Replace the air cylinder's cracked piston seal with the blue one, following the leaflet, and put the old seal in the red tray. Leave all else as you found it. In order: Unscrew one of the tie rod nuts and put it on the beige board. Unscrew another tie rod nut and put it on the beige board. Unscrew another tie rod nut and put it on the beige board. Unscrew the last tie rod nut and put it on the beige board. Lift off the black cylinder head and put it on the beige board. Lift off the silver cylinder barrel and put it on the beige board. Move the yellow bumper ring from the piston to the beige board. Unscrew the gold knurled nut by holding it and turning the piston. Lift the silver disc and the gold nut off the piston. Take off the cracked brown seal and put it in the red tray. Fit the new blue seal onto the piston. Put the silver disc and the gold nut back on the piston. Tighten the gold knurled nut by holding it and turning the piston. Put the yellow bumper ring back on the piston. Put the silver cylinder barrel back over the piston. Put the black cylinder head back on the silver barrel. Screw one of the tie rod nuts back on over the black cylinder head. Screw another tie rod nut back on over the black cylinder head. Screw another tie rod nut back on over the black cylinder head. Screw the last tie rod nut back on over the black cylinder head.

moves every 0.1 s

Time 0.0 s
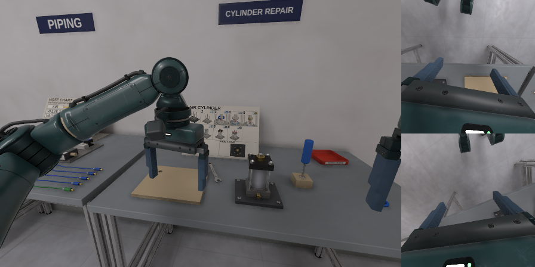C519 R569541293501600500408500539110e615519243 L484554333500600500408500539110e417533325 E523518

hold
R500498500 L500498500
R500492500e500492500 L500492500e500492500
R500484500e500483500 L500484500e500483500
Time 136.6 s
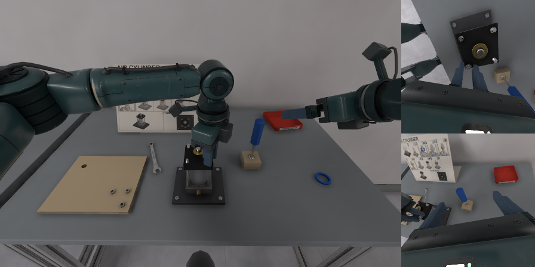C538 R561555344473558577594500533110e629537251 L503585331500600499556500583020e431531311 E500538

L500500500500562500500e499502500
L500500500501563500500
L500500500501563500500
L500501500500562500500
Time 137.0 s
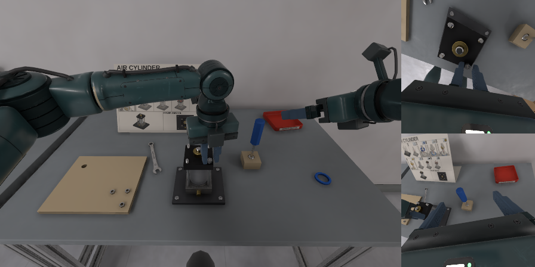C538 R561555344473558577594500533110e629537251 L504585331500600500600500509020e431533311 E500538

L500501500500562500500e499502500
L500500500500562500500
L500499500500552500500
L500500499500541500500
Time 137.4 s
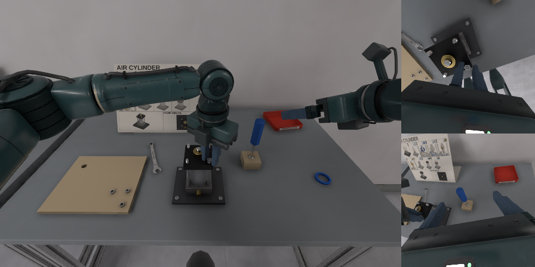C538 R561555344473558577594500533110e629537251 L504585331500600500576500434020e431534311 E500538

L500500500500525500500
L499500500500512500480
hold
hold
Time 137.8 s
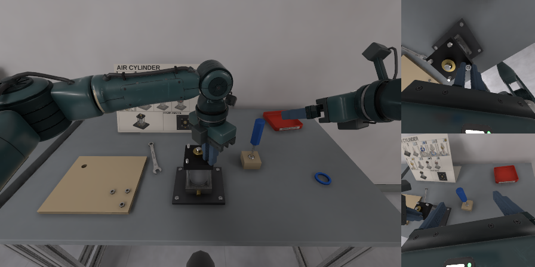C538 R561555344473558577594500533110e630537251 L503585331500600500563500423012e431535311 E500538

hold
hold
hold
L501500499500477500500e502496500
L501500499500454500500
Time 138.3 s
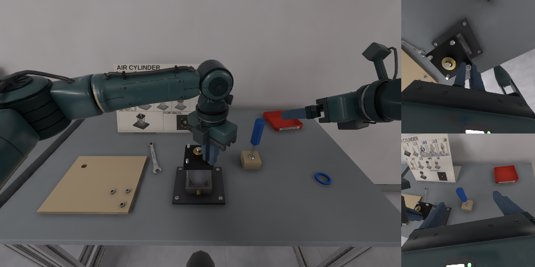C538 R561555344473558577594500533110e630537251 L503585331500600500578501438012e431534311 E500538

L501500499500442500500
L501500499500441500500e501497500
L501500499500441500500
L501500500500441499500e499493499
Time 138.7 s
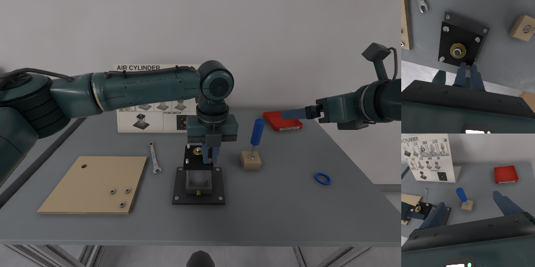C538 R561556344473558577594500533110e629537251 L503586331499600500599501516012e431533311 E500538

L501500500500441499500
L501500500500441500500
L501500500500442500500
L500499499500441500500e499494499
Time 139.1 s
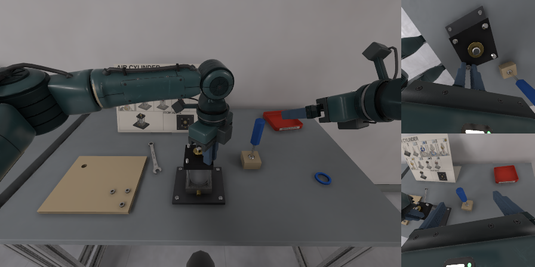C538 R561555344473558577594500533110e630537251 L503585331500600500554500584012e431532311 E500538

L500499499500441499500
L500499499500441499500
L500499499500442500500e500494499
L500499499499442500500
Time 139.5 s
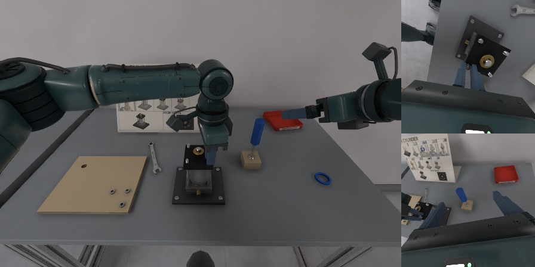C538 R561555344473558577594500533110e629537251 L503585331500600500473500596012e431529311 E500538

L500499498499442500500
L500499498500442500500e501494499
L500499499500441500500
L501500499500441500500
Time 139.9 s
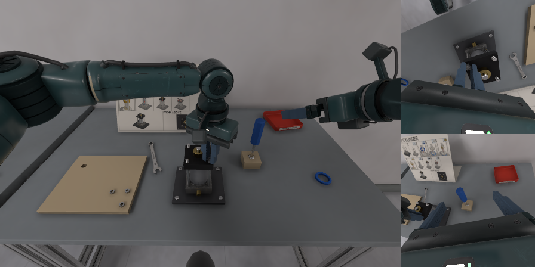C538 R561555344473558577594500533110e629537251 L503585331500600500410500543012e431527310 E500538

L501500499499441500500e501494499
L501500499499442499500
L500500499500441500500e500491498
L500499499500444500500
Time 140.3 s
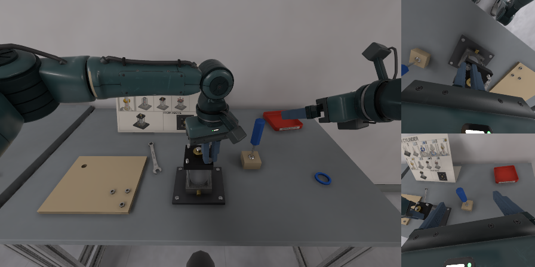C538 R561555344473558577594500533110e629537251 L503585331500600500407500462012e432524310 E500538

L500489499500459500500
L499479498500477499500
L491475499
L480481501500502500500
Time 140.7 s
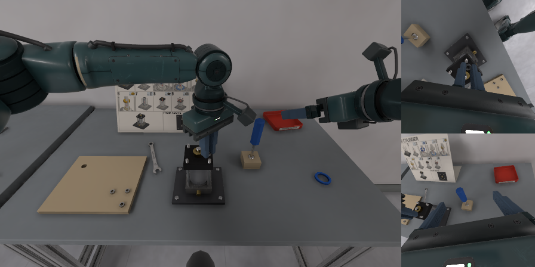C538 R561555344473558577594500533110e629537251 L501577331501600501422501437012e430520309 E500538

L463489501500516501500e467494492
L450496498500527501500e455500489
L443502496499533500500e448506485
L443508495499535500500
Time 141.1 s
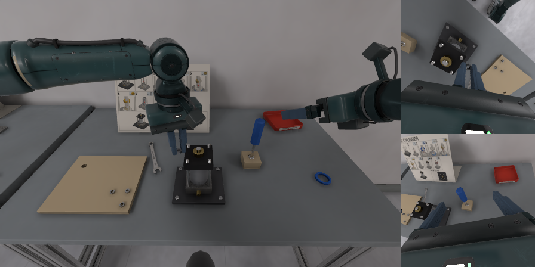C538 R561555344473558577594500534110e630537251 L481576330501600500404501471012e413520304 E500538

L446516495500536501500
L449523493500536501500
L454529491500535501500
L457531489500535500500
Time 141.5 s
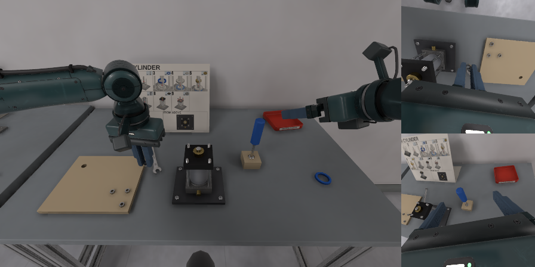C538 R561555344473558577594500534110e629537251 L460586327500600501402500521012e394528296 E500538

L457534488500535500500e466518474
L456535487500534501500e469516472
L456535488500534501500e471515470
L458534490499534500500e474516470
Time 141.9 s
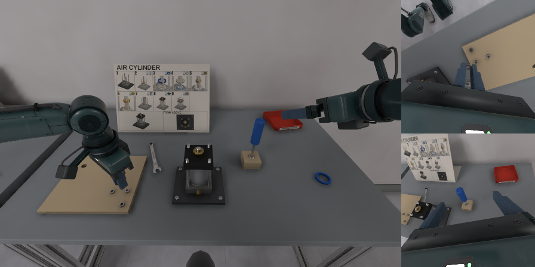C538 R561555344473558577594500533110e629537251 L442601322500600500424500565012e380535284 E500538

L462532492500531500500e478514472
Re500501501 L466532493500527500500e484512476
L477529495500518500500
L488524497500510501500
